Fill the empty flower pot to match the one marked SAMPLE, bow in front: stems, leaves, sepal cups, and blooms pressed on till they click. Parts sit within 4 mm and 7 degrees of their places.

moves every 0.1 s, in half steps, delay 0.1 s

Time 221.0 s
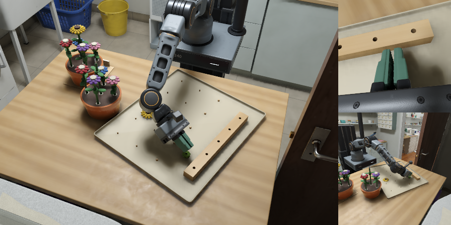C546 R516708419562556444433500426013e510644519

R505494496509500512500
R502496496507500508500
R504498497504500505500
hold
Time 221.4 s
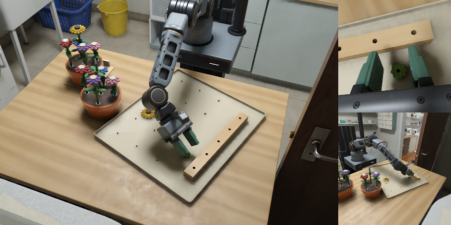C546 R517707418558563448433500426041e511643519

R503500499
R501500498500498500500
hold
R500500500
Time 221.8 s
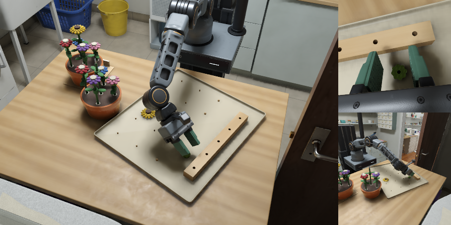C546 R517707417558563448433500425041e512644519

hold
R499502502
R495514504
R494524506
R495528504
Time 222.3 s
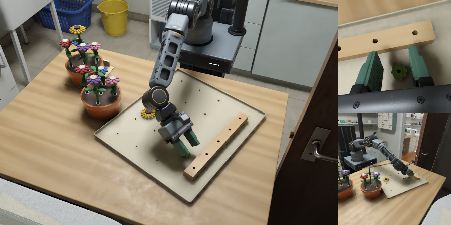C546 R517709418558563448433500425041e511645518

R496526503
R497520501
R500514500
hold
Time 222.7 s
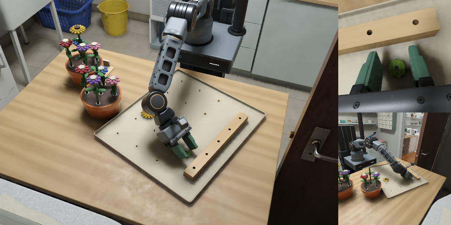C546 R516714419558563448433500425041e511647518

hold
R500500500500502500480
hold
hold
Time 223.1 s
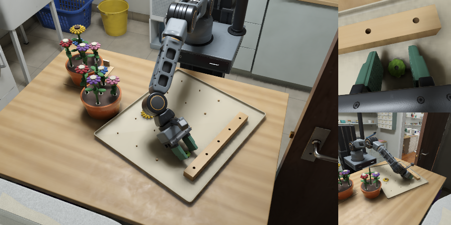C546 R516715419558563448433500426041e511647518

hold
hold
R500500500500500500494
hold
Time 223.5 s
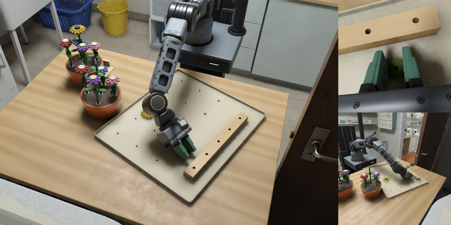C546 R516715419558563448433500426024e511647518

hold
R494476503
R485450510500504500500
R463434525500512500500
R442434539502520501500
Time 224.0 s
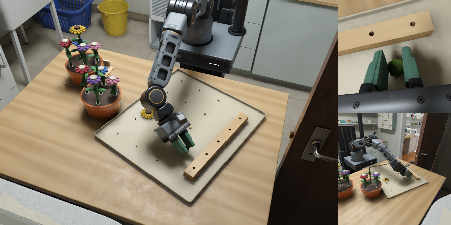C546 R514708420556563446431500428024e511643519

R430436548502528501500
R426442553500532500500
R423446554500532500500
R421446553500534500500
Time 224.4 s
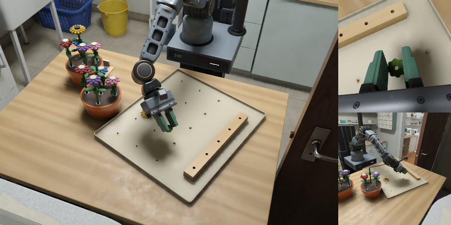C546 R496693432541563434415500447024e507622533

R424446552500536500500
R425448550502536501500
R426448548502536501500
R426450548500538500500
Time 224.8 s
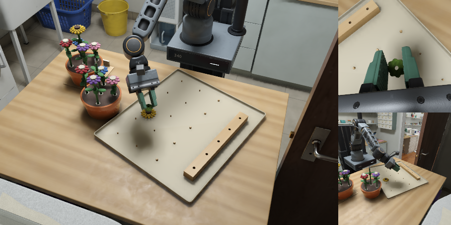C546 R480681444522563426404500472024e507610546

R427450549500538500500
R425448550500536500500
R424446552500536500500
R423446554500536500500
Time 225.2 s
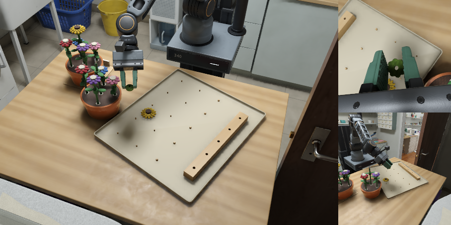C546 R463669455501563422400500500024e509603556

R423446554502536501500
R421446553502534501500
R425450550500530500500
R430460548500526500500
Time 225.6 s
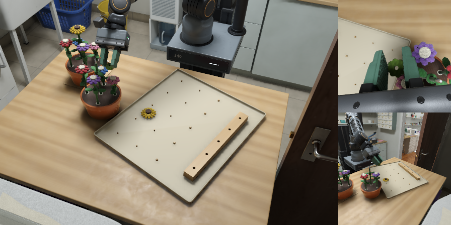C546 R446658467481563425403500525024e510600564

R445478538500518500500
R462492527500510500500
R479502514500506500500
R490506506
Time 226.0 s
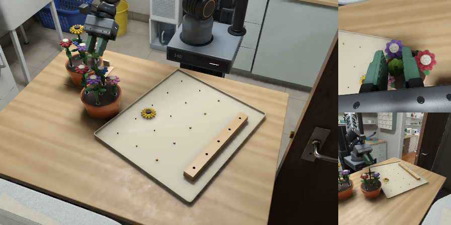C546 R437655474474563427406501534024e509599566

R497506501
R500504500
hold
hold
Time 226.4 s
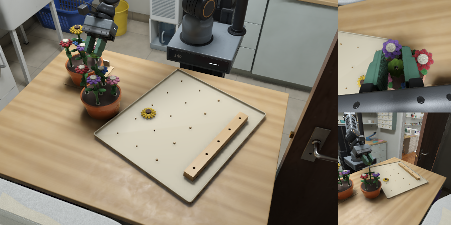C546 R437656474474563427406500534024e509599566

hold
R500508500
R500514500
R498518499
R500516500502500501500
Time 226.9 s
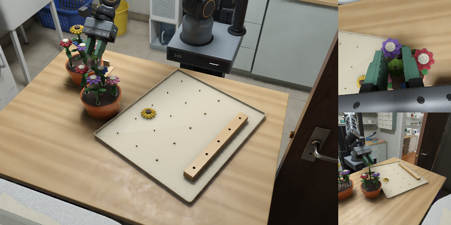C546 R437658474474563427406500534024e508600566

R500510500
hold
hold
hold
R500508500
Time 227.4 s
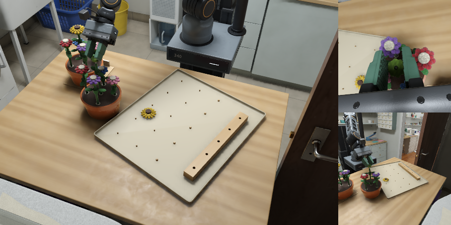C546 R437660474473564427406500534024e508600565

R500514500
R500516500
R500512500498500499517
hold
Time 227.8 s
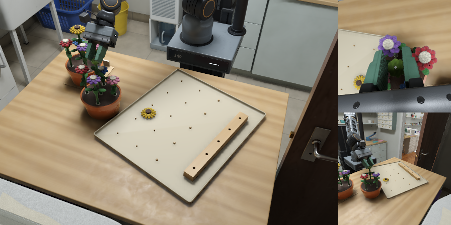C546 R437663474474563427406500534024e508600565

hold
hold
hold
hold
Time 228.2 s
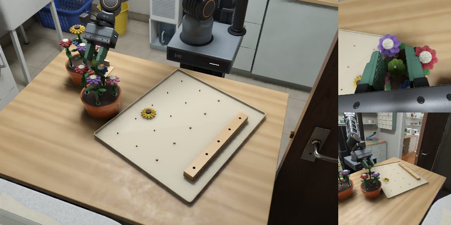C546 R437663474474563427406500534036e507600565

hold
hold
R503474499
R510446499500498500500
R535430494500494500500
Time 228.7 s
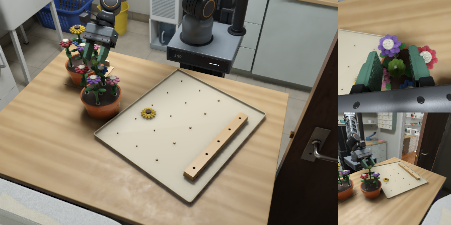C546 R437659473474563427406500534041e509599566

R561432488500490500510
R582464483502484501500
R593506480500482500518
R583550482500484500500
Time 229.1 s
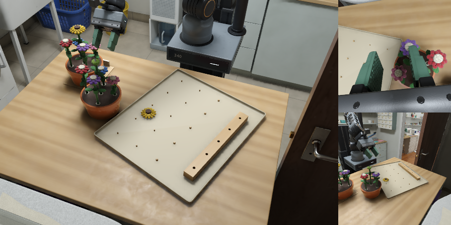C546 R449648471479563426404500527041e515597570

R567578486500486500527
R554594489500488500500
R544598490500490500513
R541596493500492500500
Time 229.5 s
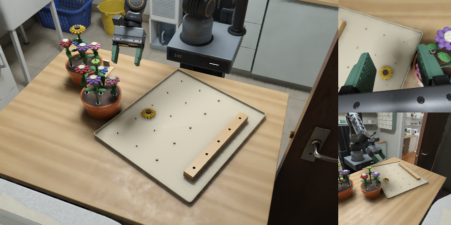C546 R465663468487563424401500516067e518597568

R535592494500492500500
R535592494500492500500
R535592494500492500500
R533590493500494500500
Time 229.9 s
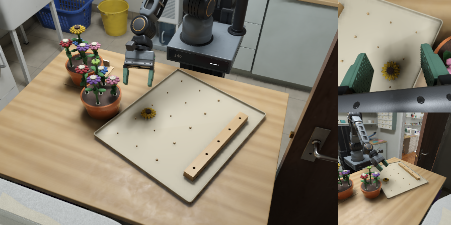C546 R475687466492563423400500510072e513601558

R528586495500494500500
R521570495
R513550498500498500500
R506528501500498500500
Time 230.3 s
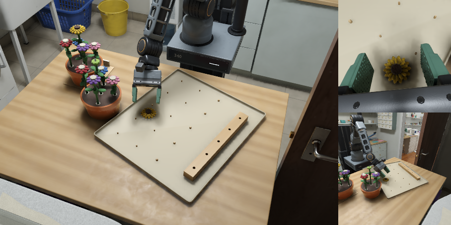C546 R480702464495563423400500506072e510606551

R503514499
R500506500
R500502500
hold
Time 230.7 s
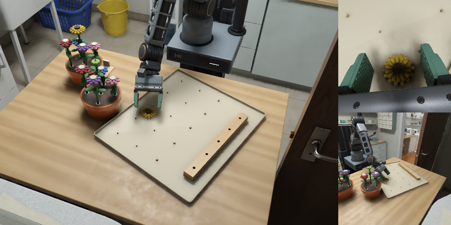C546 R481707464496563422400500505072e509608548

hold
R500520500
R500536500
R500536500
R500524500
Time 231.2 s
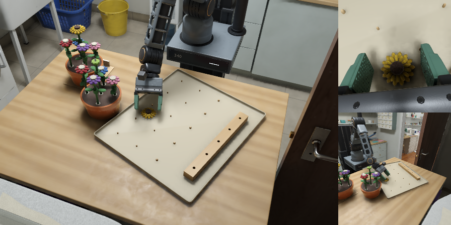C546 R481712464496563422400500505072e507611545

R502512501
R500504500
hold
R500500500498500499472
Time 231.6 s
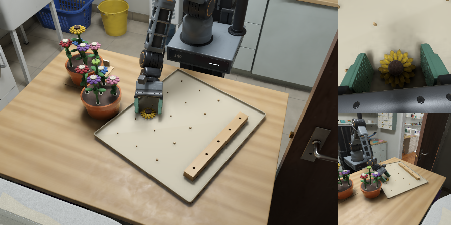C546 R481714465496563422400500505072e507612544

hold
R500500500500500500500
hold
R500500500
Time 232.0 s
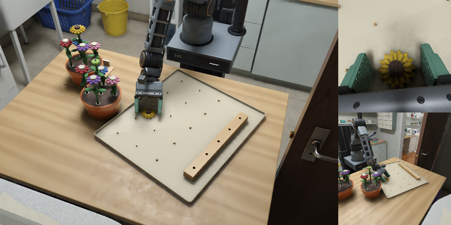C546 R481714464496563422400500505066e507612544

hold
hold
hold
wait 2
R497476501
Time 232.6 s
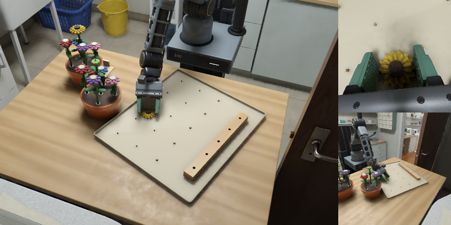C546 R481714465496562422400500505053e507612544

R495448502
R485422503500504500500
R475410504500506500500
R467404507500506500500
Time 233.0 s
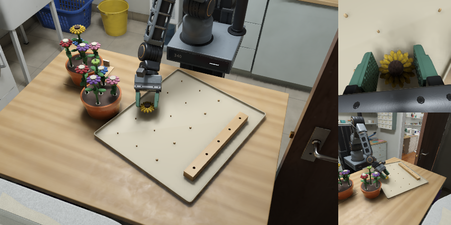C546 R478702465494563422400500507053e511605553

R464404508500508500500
R465408506500508500500
R466414504500506500500
R465414506500506500500
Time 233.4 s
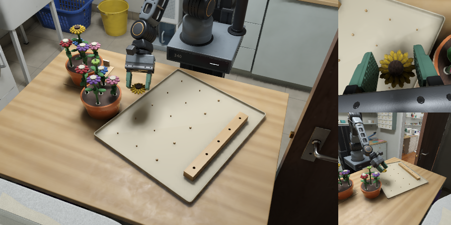C546 R472683467491563423401500512053e514600561

R464412508500508500500
R458410509500510500500
R447414510500512500500
R434424512500512500500
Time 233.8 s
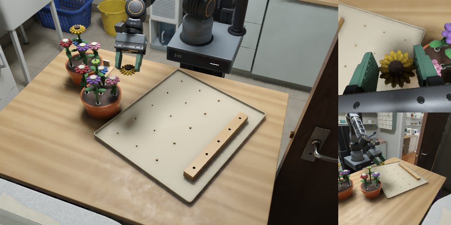C546 R462662469485563423402500519053e517596569

R422440514500514500500
R414468515500516500500
R417496514500516500500
R437516511500512500500
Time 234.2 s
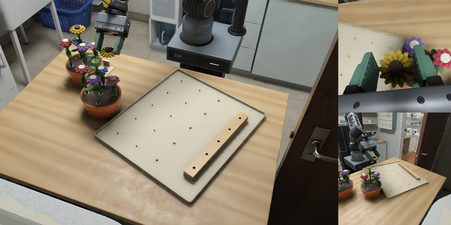C546 R445651472477563426404500529053e512598568

R461522508500508500500
R482518504
R495512502
hold
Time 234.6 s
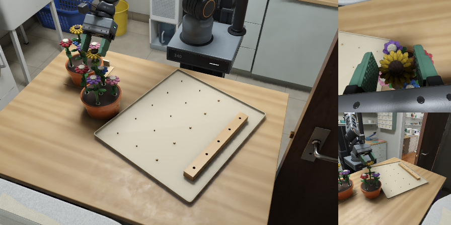C546 R437655473474563427406500534053e509599566

R500502500
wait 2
R500500500
hold
R500502500
R500508500
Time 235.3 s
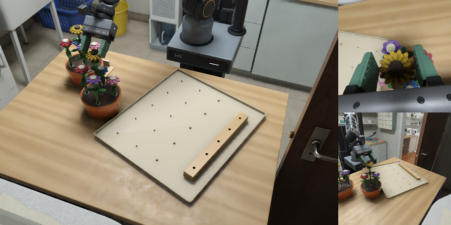C546 R437656473474563427406500534053e509600566

R500514500
R500516500
R500516500
R500514500
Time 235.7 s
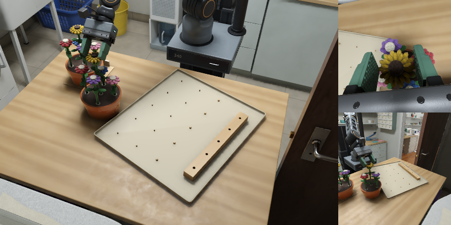C546 R437659473474563427406500534053e508600566

R500512500
R500508500
hold
hold
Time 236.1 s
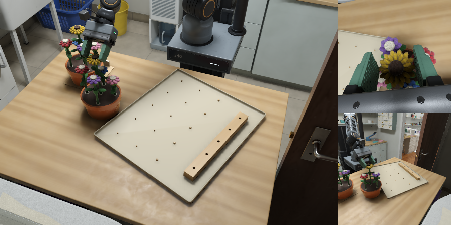C546 R437660474474563427406500534053e508600565

R500514500
R500524500
R498528499
R499532497
R499534497
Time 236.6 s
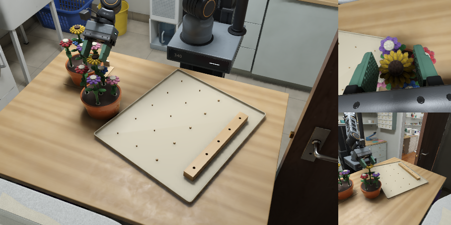C546 R437660474473561426406500534054e508600565

R500532496
R500520496505500496500
R500508496
R502506496
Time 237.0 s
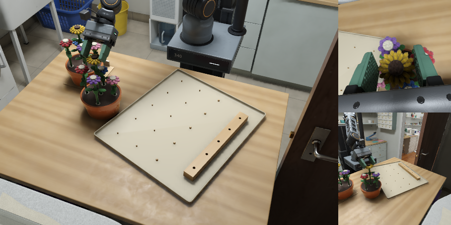C546 R437661474473562426406499534053e508600565

R502504496
hold
hold
hold
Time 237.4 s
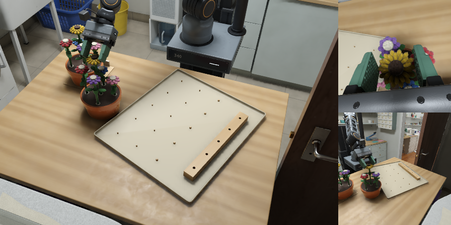C546 R437661474473563427406499534053e508600565

R501504498499500497518
R501502498
hold
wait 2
R500498500500500500500
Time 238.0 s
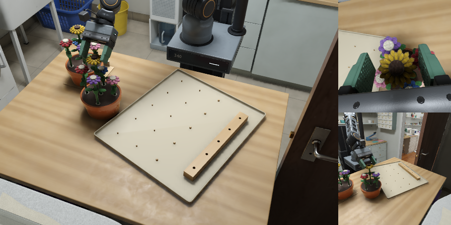C546 R437661473474563427406500534071e508600565

hold
hold
hold
R503476504
R508458511
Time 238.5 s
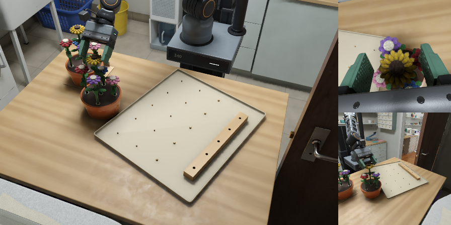C546 R437660474474563427406500534071e509600566

R527480538504502497500
R546518562508504498500
R554542573511506497500
R552556572512508495503
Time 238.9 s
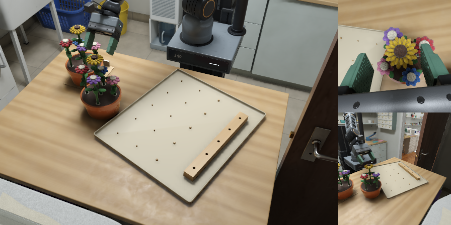C546 R444659483473566430407500536071e517595574

R544570565513508493500
R539580558515508494504
R529590550515508494500
R518594537513508493500
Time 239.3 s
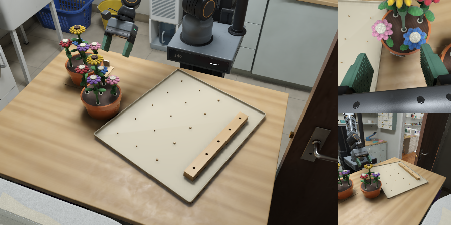C546 R454674497471573438409500542075e521594577

R499598515513508493500
R481598497513508493500
R474588486509506496500
R475572484505504498500
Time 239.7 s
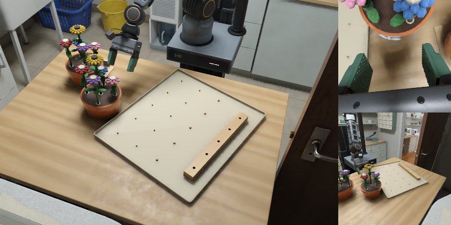C546 R452695499472580447412500547075e510599567

R485550490503502499500
R494528494
R498514499
R498510499
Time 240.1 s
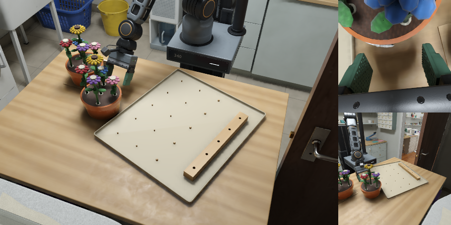C546 R449705497472581448412500548075e505602563

hold
R501502498
hold
hold
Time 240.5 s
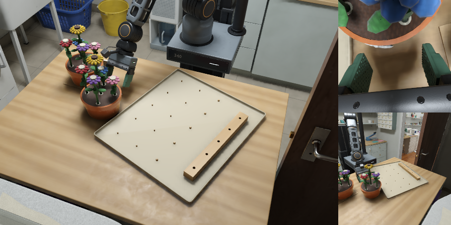C546 R449706497472581448412500548075e505603562

hold
R497500496
R495500493
R494500490
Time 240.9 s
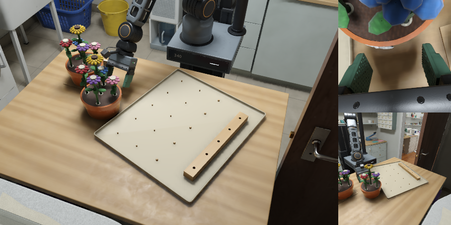C546 R449706496472581448412500548075e504603561

R494498490
R493500492
R493500492
R493500492
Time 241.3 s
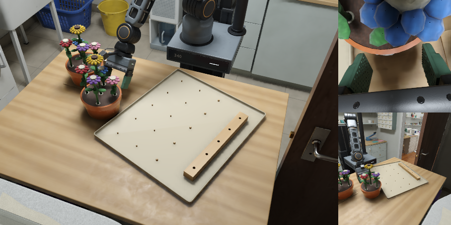C546 R448706494472581448412500548075e504604560

R494498490
R491500488
R486500483
R477498476
